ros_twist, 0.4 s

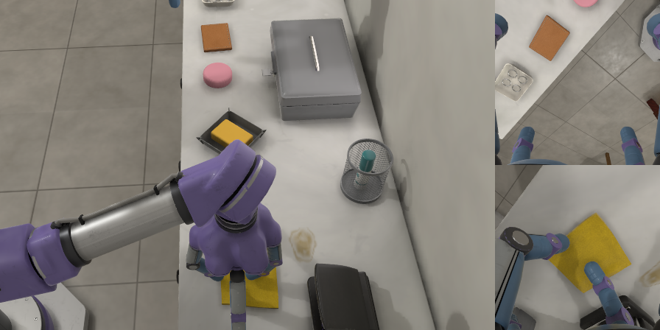R 646 -373 832, -3 1 -100, 96 -28 -3, 35, tips 0 -27 179, 146 0 157, 0 27 179, -146 0 158. L 738 224 1023, 0 0 -100, -36 -93 0, 195, tips 0 110 179, 110 0 179, 0 -110 179, -110 0 179. Camera 536 -744 1650, 20 56 -80, 94 -34 0

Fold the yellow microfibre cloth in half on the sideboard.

right_twist: {linear: {x: -0.049, y: 0.019, z: -0.006}, angular: {x: 0.01, y: 0.02, z: 0.00}}
right_gripper: {position: 0.035}
right_thumb: {thumb_x: 0.000, thumb_y: 0.000, thumb_z: 0.000}
right_index: {index_x: 0.000, index_y: 0.000, index_z: 0.000}
right_middle: {middle_x: 0.000, middle_y: 0.000, middle_z: 0.000}
right_ring: {ring_x: 0.000, ring_y: 0.000, ring_z: 0.000}
left_twist: {linear: {x: 0.000, y: 0.000, z: 0.000}, angular: {x: 0.00, y: 0.00, z: 0.00}}
left_gripper: {position: 0.195}
left_thumb: {thumb_x: 0.000, thumb_y: 0.000, thumb_z: 0.000}
left_index: {index_x: 0.000, index_y: 0.000, index_z: 0.000}
left_middle: {middle_x: 0.000, middle_y: 0.000, middle_z: 0.000}
left_ring: {ring_x: 0.000, ring_y: 0.000, ring_z: 0.000}
